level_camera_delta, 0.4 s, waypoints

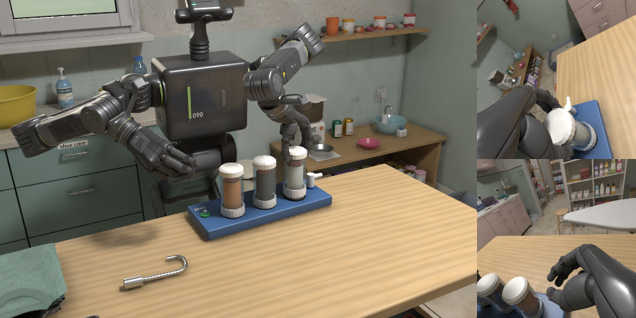R -123 390 907, 70 64 31, 41 0 -91, 6, tips 15 36 124, 24 58 126, 6 58 126, -10 41 66, -22 39 59. L 131 425 1037, 0 100 0, -69 0 -72, 54, tips 15 -10 125, 24 -79 126, 6 -79 126, -10 -43 56, -22 -42 51. Camera 576, -1 39 92, 100 3 0

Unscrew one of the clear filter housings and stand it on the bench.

R500500500500500500500t500500500i500500500m500500500r500500500l500500500 L500500500500500500518t500511500i500488500m500488500r500500503l501503503
